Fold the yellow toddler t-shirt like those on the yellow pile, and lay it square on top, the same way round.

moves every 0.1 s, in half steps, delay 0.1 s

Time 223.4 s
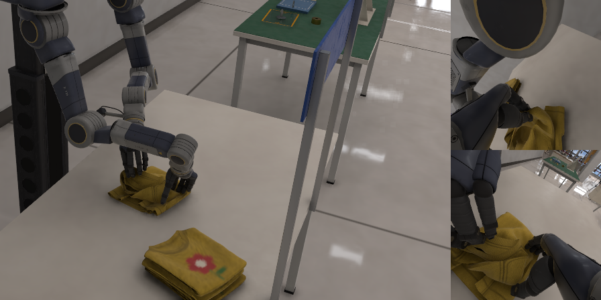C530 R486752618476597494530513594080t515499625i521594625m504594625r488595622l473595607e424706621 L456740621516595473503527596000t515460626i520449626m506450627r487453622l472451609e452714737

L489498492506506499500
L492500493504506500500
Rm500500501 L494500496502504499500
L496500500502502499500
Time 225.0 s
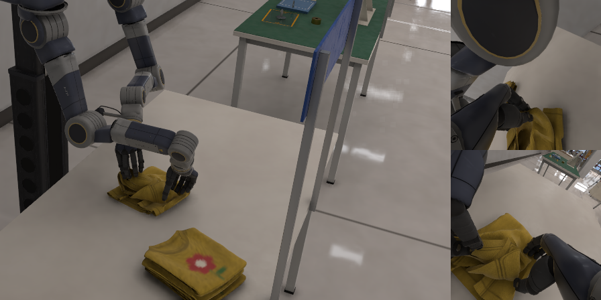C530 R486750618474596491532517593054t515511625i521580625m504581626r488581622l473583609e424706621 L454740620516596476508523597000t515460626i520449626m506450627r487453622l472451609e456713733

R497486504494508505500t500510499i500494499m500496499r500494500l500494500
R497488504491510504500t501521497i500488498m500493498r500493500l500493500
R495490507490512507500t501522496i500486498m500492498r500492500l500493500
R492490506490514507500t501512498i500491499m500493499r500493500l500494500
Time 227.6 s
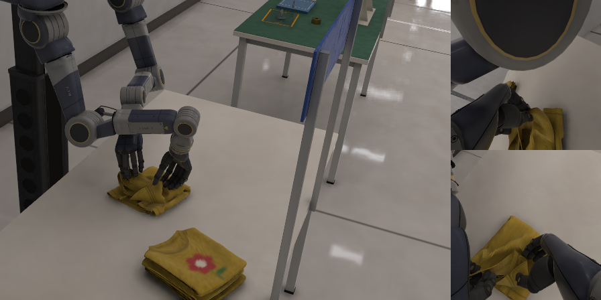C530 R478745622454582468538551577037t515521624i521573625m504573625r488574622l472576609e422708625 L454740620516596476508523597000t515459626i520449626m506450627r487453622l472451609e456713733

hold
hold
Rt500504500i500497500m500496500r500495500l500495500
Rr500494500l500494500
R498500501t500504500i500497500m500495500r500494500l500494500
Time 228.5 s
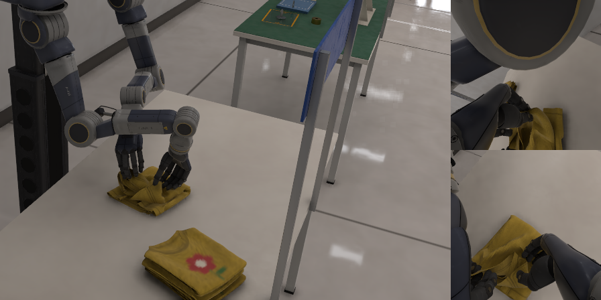C530 R478746622454583468538551577025t515526624i521567625m504565625r488563622l473565609e422708625 L454740620516596476508523597000t515459626i520449626m506450627r487453622l472451609e456713733

Rt500503500i500497500r500494500l500496500
Rt500503500i500497500m500495500r500494500l500496500
Rt500504500i500497500m500495500r500494499l500496500
R498500501t500504500i500497500r500494499l500496500
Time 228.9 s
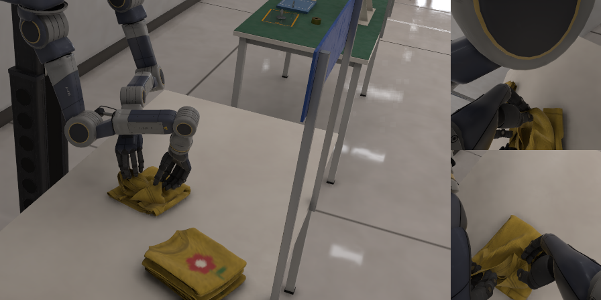C530 R478746622454583468538551577017t515530624i521564625m504559625r488556622l472560609e422708625 L454740620516596476508523597000t515459626i520449626m506450627r487453622l472451609e456713733

R497500499t500504500i500496500m500495500r500494500l500496500
R497500499t500504500m500495500l500496500
R498500501t499504500i500496500m500495500r500495500l500496500
Rt499504500i500496500m500495500l500495500
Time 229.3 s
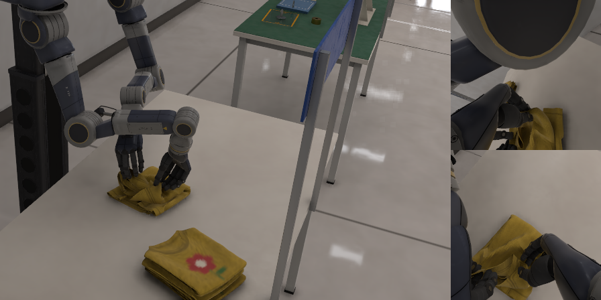C530 R478746622454583468538551577007t515534624i521560625m504554625r488550622l472556609e422708625 L454740620516596476508523597000t515459626i520449626m506450627r487453622l472451609e456713733

Rt500504500i500496500m500495500l500495500
Rt500505500i500496500m500495500l500495500
Rt500505500i500496500m500495499
Rt500506500i500496500
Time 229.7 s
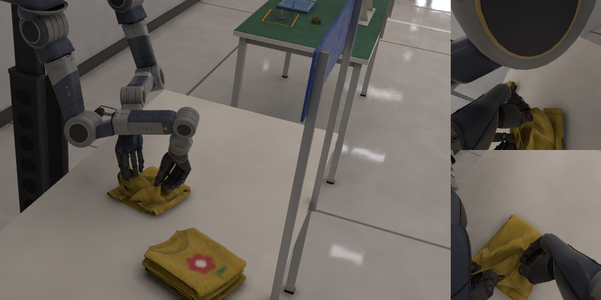C530 R478746622454583468538551577001t515537625i521555625m504550626r488547621l472550609e422708625 L454740620516596476508523597000t515459626i520449626m506450627r487453622l472451609e456713733

Rt500507500i500495500
Rt500509499i500495500
Rt500504499i500494499
Rt500507498i500497499
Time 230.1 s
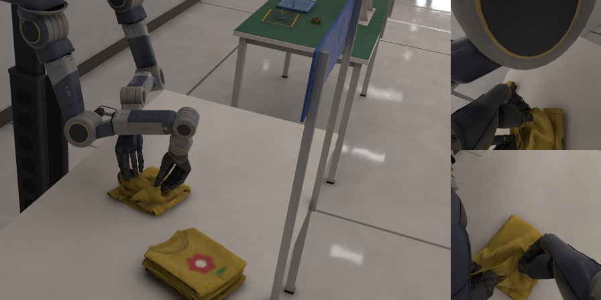C530 R478746622454583468538551577000t515538626i521552626m504550627r488547621l472549609e422708625 L454740620516596476508523597000t515459626i520449626m506450627r487453622l472451609e456713733

Rt501518494i499492497m500494497
Rt502527490i499489495m500492496
Rt503531487i498486494m501490495
Rt502528487
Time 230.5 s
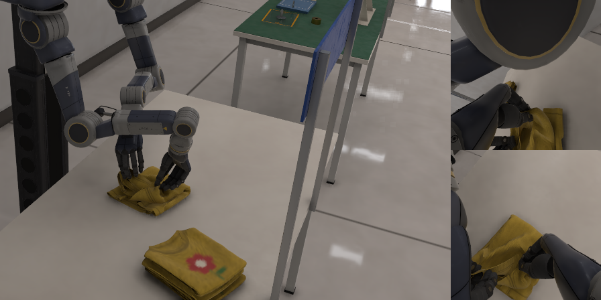C530 R478746622454583468538551577000t516544625i520549625m503550627r488547621l472549609e422708625 L454740620516596476508523597000t515459626i520449626m506450627r487453622l472451609e456713733

hold
hold
hold
R500494500504500498500
R503490496505502497500
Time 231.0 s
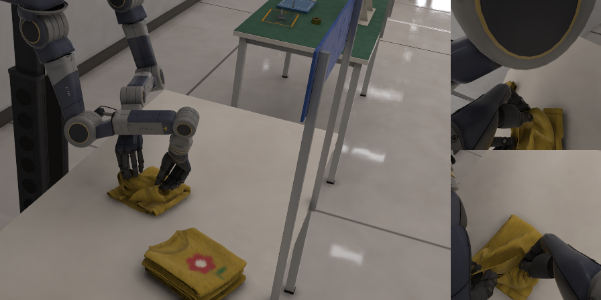C530 R478746622454583468538551577000t517544625i517551625m504550627r488547621l472549609e422708625 L454740620516596476508523597000t515459626i520449626m506450627r487453622l472451609e456713733

R505488496508504494500
R504488494510504493500
R503486492512502492500
R504484489514504491500
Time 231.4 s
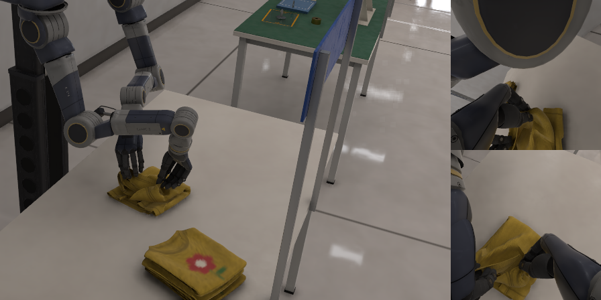C530 R479744621457587475542544580000t517544625i518551625m504550627r488547621l472549609e422708624 L454740620516596476508523597000t515459626i520449626m506450627r487453622l472451609e456713733

R504486489514504491500
R506490488514504491500
R506492486514504491500
R504492485512504492500
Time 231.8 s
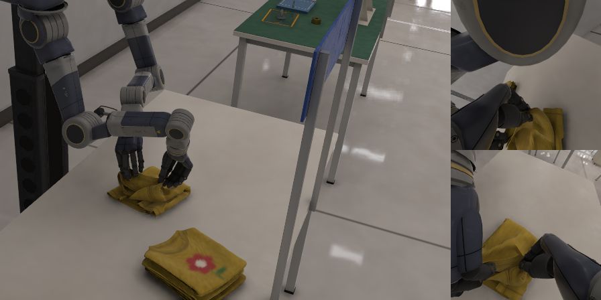C530 R481741618463592485547532582000t517544625i518551625m504550627r488547621l472549609e421708623 L454740620516596476508523597000t515459626i520449626m506450627r487453622l472451609e456713733

R502494486510504493500
R502496486510504493500
R500498487508502494500
R500498491505502497500
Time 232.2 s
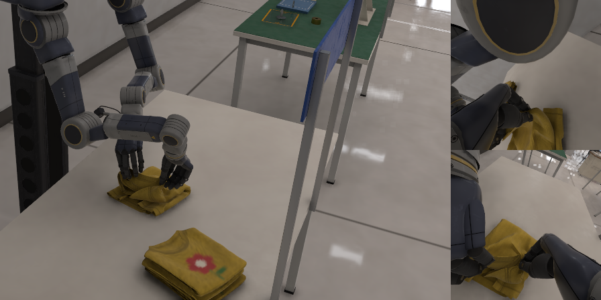C530 R482740615468595494551522583000t517544625i518551625m504550627r488547621l472549609e421707621 L454740620516596476508523597000t515459626i520449626m506450627r487453622l472451609e456713733

R500498496504500498500
hold
hold
hold
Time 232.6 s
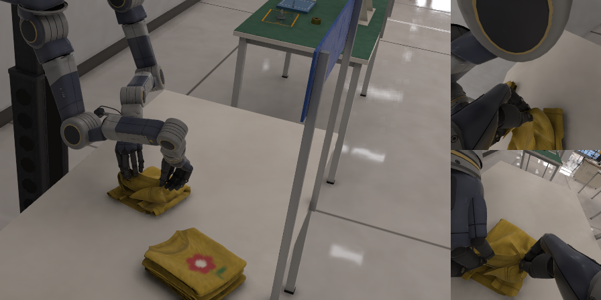C530 R482740614469595496551520584000t517544625i518551625m504550627r488547621l472549609e421707621 L454740620516596476508523597000t515459626i520449626m506450627r487453622l472451609e456713733

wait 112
R501492502 L501492506500502500500
R501486502499502498500 L503486512
R503480501501502497500 L504482513503504501500
R504478503501502497500 L503480516503506501500
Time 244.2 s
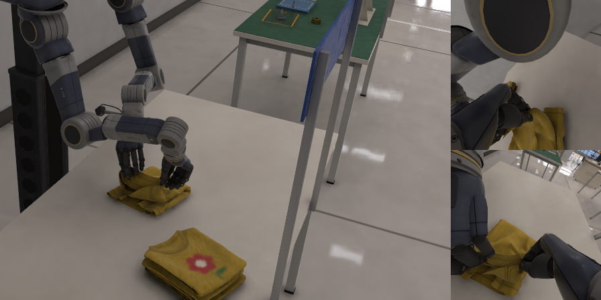C530 R482739614470595496552520583000t517544625i518551625m504550627r488547621l472549609e421707621 L454738621515596476509523597000t515459626i520448626m506450627r487453622l472451609e457712734

R505474502500502496500 L509478518503506501500
R506472504 L510478520503508501500
R507470505500500496500 L511474523503508501500
R508470507500502496500 L510472526503508501500
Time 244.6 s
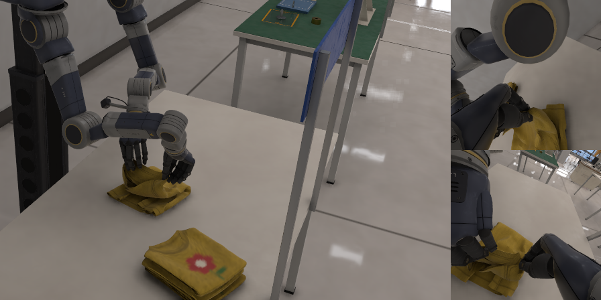C530 R484733614472596497553518583000t517544625i518551625m504550627r488547621l472549609e423706620 L457733625514596477514521597000t515459626i520448626m506450627r487453622l472451609e459712736

R509468509501502497500 L510470526503506501500
R512466510501500497500 L511468528503504501500
R514466511500500496500 L513468527503504501500
R516466515500500496500 L513470527505504502500
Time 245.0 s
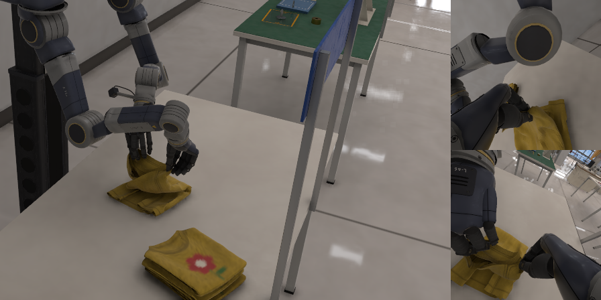C530 R486726616475597498554516583000t517544625i518551625m504551627r488547621l472549609e426704620 L460727631512597478518520596000t515459626i520448626m506450627r487453622l472451609e460711738

R515468517500500496500 L512470530
R513472518503502496500 L513472531503502501500
R514476520503502496500 L512474530503502501500
R512478521501500497500 L515476526504502500500
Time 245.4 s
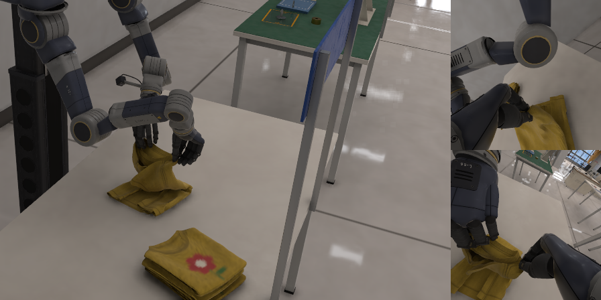C530 R490720619477597499555513582000t517544625i518551625m504551627r488547621l472549609e429703620 L463720637511597480520518596000t515459626i520448626m506450627r487452622l472451609e462711740

R512482521501500497500 L515480526
R512486521 L512482525503500501500
R511488519502500499500 L511486523504500500500
R511490517504500498500 L510488522
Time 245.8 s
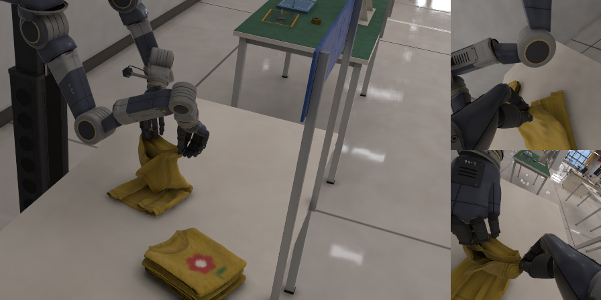C530 R493716624479598500555512582000t517544625i518551625m504551627r488547621l472549609e431701621 L467716642510598482520515597000t515459626i520448626m506450627r487452622l472451609e464710741

R510492515 L509490518502500499500
R506494513 L507492514
R503496507 L504494509502500499500
hold
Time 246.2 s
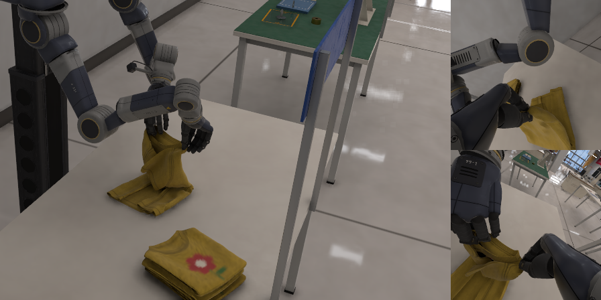C530 R495715627479598501555511583000t517544625i518551625m504551627r488547621l472549609e433701622 L469715645511598484521514597000t515459626i520448626m506450627r487452622l472451609e464710742

hold
hold
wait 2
R498500501
R500500504 L497500504
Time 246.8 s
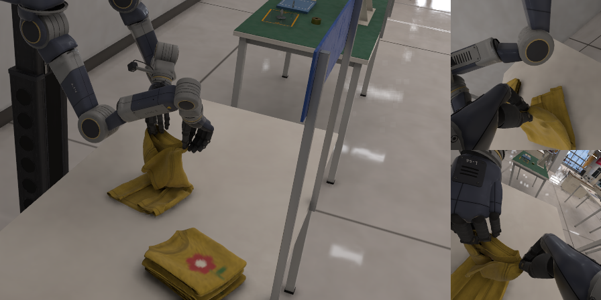C530 R496715627479598501555510583000t517544625i518551625m504551627r488547621l472549609e433701622 L469714646511598484521513597000t515459626i520448626m506450627r487452622l472451609e465710742

R505498511501502497500 L498500505
R511494519 L499498507
R517494525501500497500 L502498508
R518494529502500499500 L503500510
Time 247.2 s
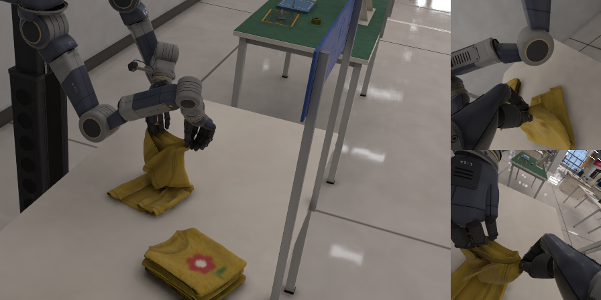C530 R498714631481598502556509582000t517544625i518551625m504551627r488547621l472549609e434700623 L470714647511598484521513597000t515459626i520448626m506450627r487452622l472451609e464710743

R518494529504500498500 L503500512
R515494526 L501498511
R511496523 L500500509
R508496516 L498500505
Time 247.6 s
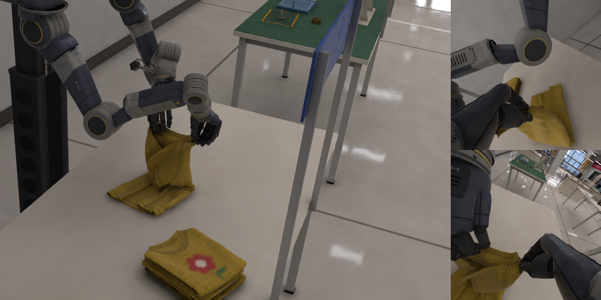C530 R502713636481598504556507583000t517544625i518551625m504551627r488547621l472549609e436699625 L471715649511598484521513597000t514459626i520448626m506450627r487453622l472451609e462710744

L497500504
R500498500501500497500
hold
hold
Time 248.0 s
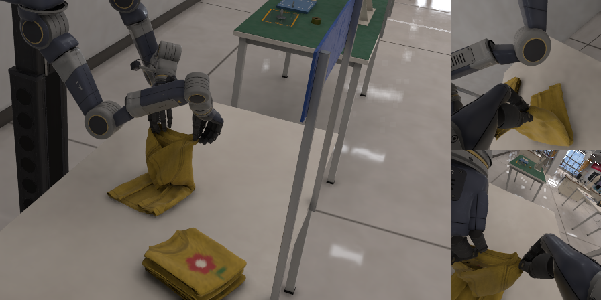C530 R503713637482598504556507583000t517544625i518551625m504551627r488547621l472549609e436699625 L471715649511598484521513597000t514459626i520448626m506450627r487453622l472451609e462711744

hold
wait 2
R494500492 L493500495503498501500
R489502486502502499500 L487500486504498500500
R483504479505502496500 L484502481504500500500
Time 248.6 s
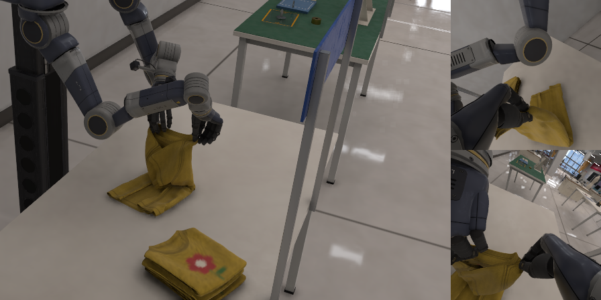C530 R502713636482598505557506582000t517544625i518551625m504551627r488547621l472549609e435700624 L470715648511598486520512597000t514459626i520448626m506450627r487453622l472451609e464710743

R482506476505502496500 L483504479506500499500
R481506474505500497500 L481506478505498497500
R479508470505500496500 L480508476505498497500
R478510468506502495500 L479510475508500498500
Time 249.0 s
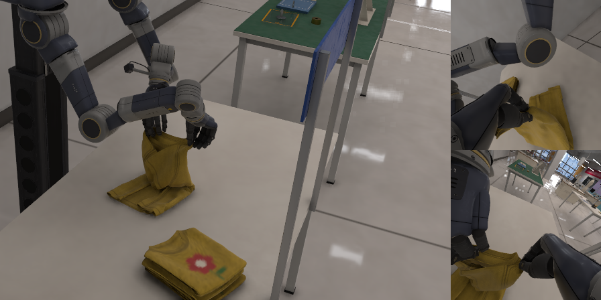C530 R498715630485598509557501582000t517544625i518551625m504551627r488547621l472549609e431702623 L467716643512599490520507598000t514459626i520448626m506450627r487453622l472451609e468708738

R477512467506502495500 L477510471509500500500i499519492
R476514465508502494500 L476514469508498498500
R474516464508502494500 L477518471510498497500
R471522463508502494500 L477524471510498497500
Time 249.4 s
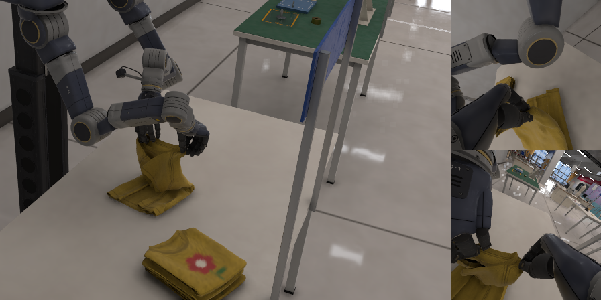C530 R493718623490598515558494581000t517544625i518551625m504551627r488547621l472549609e426705622 L462720637514599497519500598000t515459626i521449626m507450627r487453622l472451609e472705730

R473524462510502493500 L477526471508498498500
R474528464510502493500 L477528471509498500500
R474530466510502493500 L477528471510498497500
R477532467510502493500 L478530473510498497500
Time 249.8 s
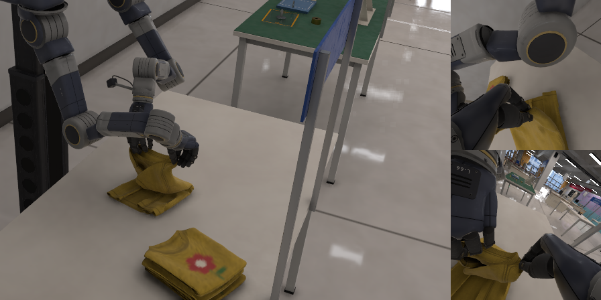C530 R488724616495597523559484579000t517544625i518551625m504551627r488547621l472549609e421707622 L458726630515599505518492598000t515459626i522449626m507450627r487453622l472451609e473702722

R477532467510502493500 L479530475508498498500
R479534470512502492500 L482530476508500498500
R481534474512502492500 L482530477508500498500
R482534477510502493500 L484530481506498499500e500488473
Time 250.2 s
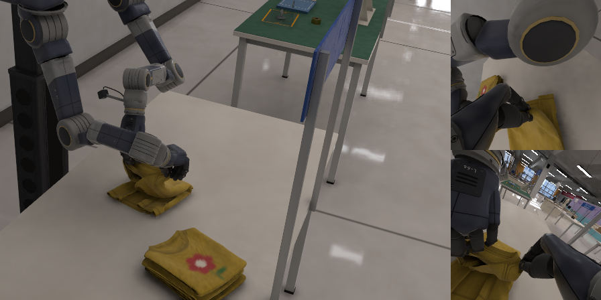C530 R483732609501595532559474576000t517544625i518551625m504551627r488547621l472549609e417709621 L454733625516598512517485597000t515459626i522449626m507450627r487453622l472451609e473700715

R483534479508502494500 L485530483506498499500
R486532480506502495500 L486528485506498499500
R488530484506502495500 L487526486504498500500
R489526487505502496500 L488524490504500498500
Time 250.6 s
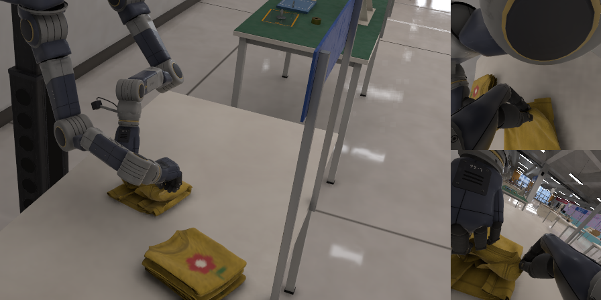C530 R481739605505593537559467574000t517544625i518551625m504551627r488547621l472549609e415709620 L452739621517597517515480597000t515459626i522449626m507450627r487452622l472451609e472698710

R490522489505502496500 L489520492504500498500
R491520491 L492516493
R495516494503500496500 L493514495503500501500
R496508497 L495508498
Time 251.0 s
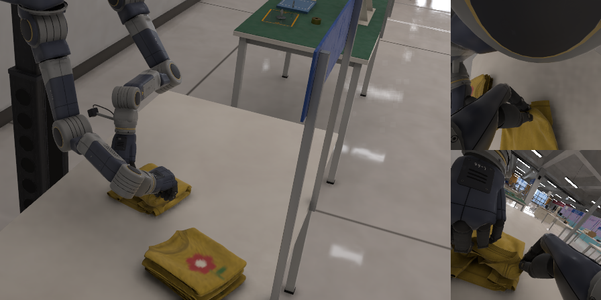C530 R479744603507591540559463572000t517544625i518551625m504551627r488547621l472549609e415709619 L451744619517596520516477596000t515459626i522449626m507450627r487452622l472451609e471698707

L496502500
hold
hold
R497502499501502497500 L494502501499506498500
R496506495 L493506499500514500500
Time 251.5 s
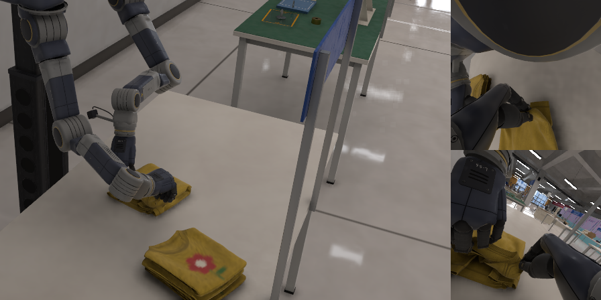C530 R479744603508591541558463572000t517544625i518551626m504551627r488547621l472549609e415709619 L451744619518596520516477596000t515459626i522449626m507450627r487452622l472451609e470698707

R495510494504502498500 L492508497500522500500
R495512494505502496500 L494510496500526500500
R492512493505500496500 L494512496500528500500
R491514491505500496500 L491512495500528500500
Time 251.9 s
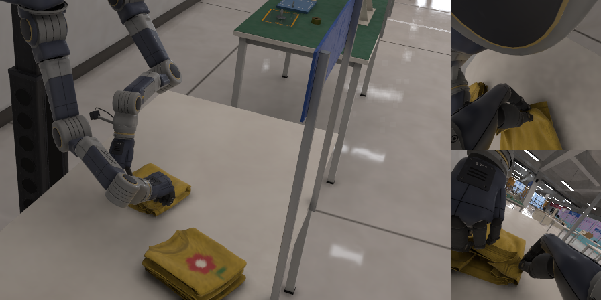C530 R478747601511590543558459570000t517544625i518551625m504551627r488547621l472549609e414708618 L450746618521596517532477592000t515459626i522449626m507450627r487453622l472451609e471697706

R491514491505502496500 L491512495500522500500
R492512493505502496500 L494510496500518500500
R495510494504500498500 L495508498502514499500
R496508497504500498500 L496506500502510499500
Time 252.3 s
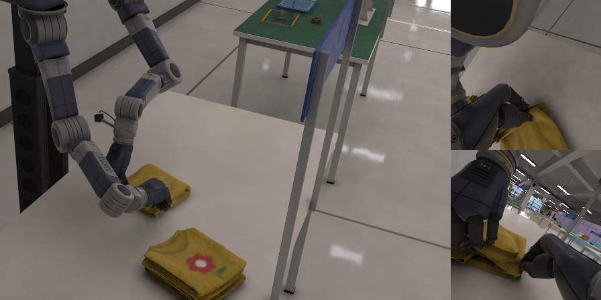C530 R476750599514587547558455568000t517544625i518551626m504551627r488547621l472549609e415708615 L448749616524596514547476585000t515459626i522449626m507450627r487453622l472451609e471695704

R497504499 L496504502
hold
hold
hold
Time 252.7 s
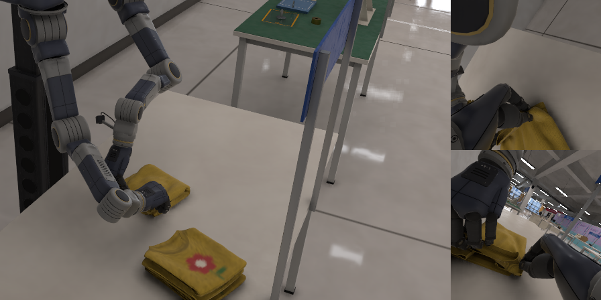C530 R476751598514587548557453567000t517544625i518551626m504551627r488547621l472549609e415707615 L448750616524596514550475583000t515459626i522449626m507450627r487453622l472451609e471695704

R497496504494500501500t500521490i502488495m500492495r500502501l500502501 L500498500495500503500t503474489i498515494m498508495r500497500l500498501
R494494505488498503500t499503497i502501499m499507499r500508501l498511502 L501496497491500504500t501493496i499499499m498495498r500489501l498488502
R492494506487498504500t498482500i502521501m500522500r498528502l499521501 L503496496491498504500t501516499i499481500m498477501r499479501l499477501
R493494503487498506500t498473501i501521501m501523499r499529501l500523500 L500498496489498505500t501522499i499477500m499476499r500471501l500475500
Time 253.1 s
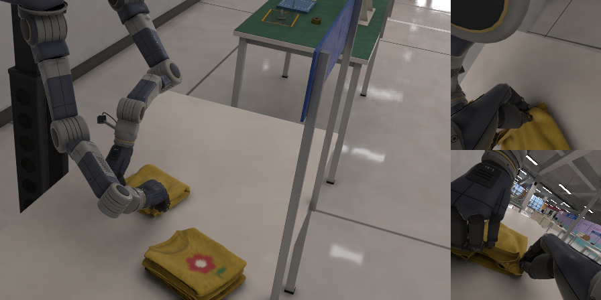C530 R475750599512590542558459571000t516543623i520555626m503558627r487556623l470559611e413709617 L448750615522597509550481585000t514460625i521446627m504444626r487443623l470440611e471697706

R492496502487498506500t499471500i501523499m501517498r500521499l501515499 L499498494489498505500t502527499i499476499r501481499l502484499
R489496501487498506500t500484500i502517498m501513497l501509499 L497498495489500505500t500515499i500486498m500491498r501490498l502492499
R487496502486498507500t500495499i501513497m501509497l501506499 L496498495489500505500t500505499i500495499l501496499
R487496500482496509500i501508498 L496496495486500509500
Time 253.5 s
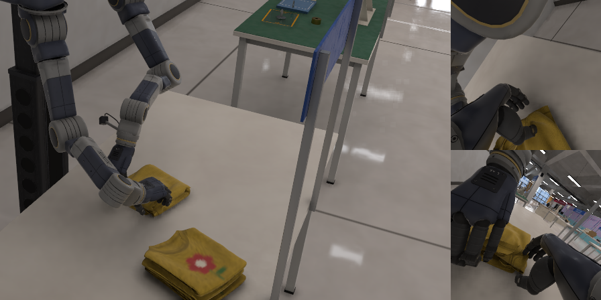C530 R473750598506594533559470575049t515516624i521581624m504580624r487577622l472576610e412710619 L448750613517598501550490586045t515484624i521423625m504424625r487424621l472423610e470699709

R487498495481496511500t500501500i500498500m500498500 L495494494485502510500r500499500
R486498494484496512500i500494502m499495502 L492494493484502508500e501508515
R485498492484498512500i499494502 L488496490484502508500
R485498487483498511500 L488498488486502507500
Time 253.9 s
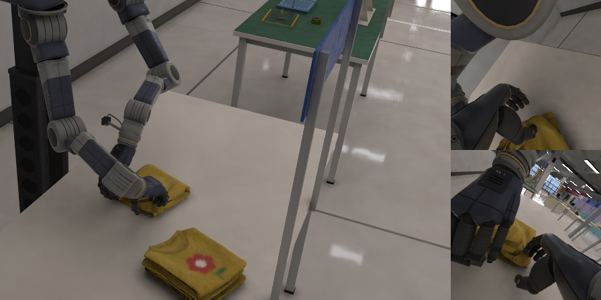C530 R469750596497598520559486580046t515517624i521578625m504578625r487577622l472579609e411710620 L446749610510599490551504586044t515483624i521423625m504424625r487423621l472421609e470701713

R483498484486498507500 L489498487487502506500
R482498482490498507500i500499500 L489496487489502505500
R483498484492498506500 L488496488492502506500
R486496485491498504500 L488496490492502506500
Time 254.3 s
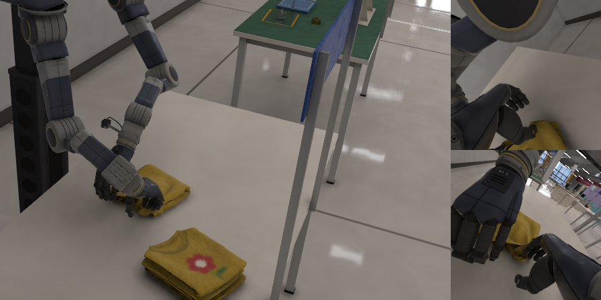C530 R465750591491599511558496581044t515517624i521576625m504577625r487577622l472579609e410710619 L443748607505598482552513584044t515483624i521423625m504424625r487423621l472421609e468702713

R491494491493498503500 L492494493493500503500
R496490495 L493490495496500502500
R496484497 L494484496
R496478497 L496478497
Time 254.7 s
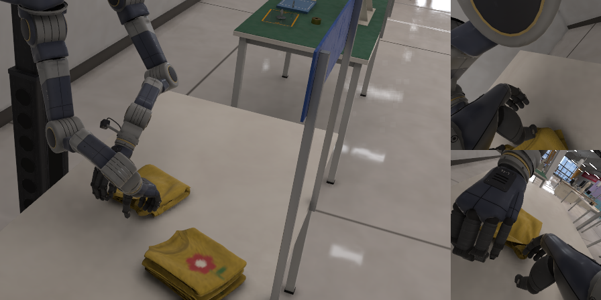C530 R464748589489599508557499582044t515517624i521576625m504577625r487577622l472579609e410710618 L442746605503598479552517584044t515483624i521423625m504424625r487423621l472421609e468702712

R499472498 L497472499
R502470499 L498468501
R501478502 L499480503
hold
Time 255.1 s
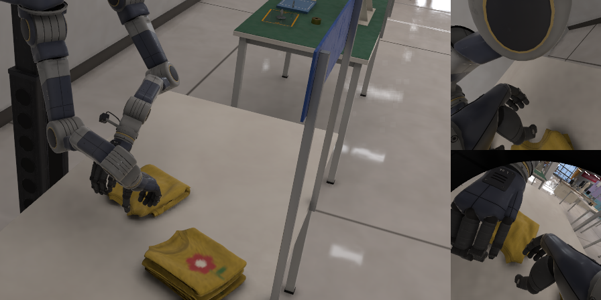C530 R464742588489599508557499582044t515517624i521576625m504577625r487577622l472579609e411709617 L441741604503598479552517584044t515483624i521423625m504424625r487423621l472421609e469701712

hold
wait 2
Rt500491500i500509500m500508500r500508500l500509500 L502490513498496501500t500509500i500491500m500491500r500491500l500491500
R499496503t500483500i500517500m500517500r500516500l500516498 L505484524496492502500t500513500i500487500m500487500r500487500l501490500
R498492505t500481500i500519500m500519500r500518500l500517496 L508480534497488504500
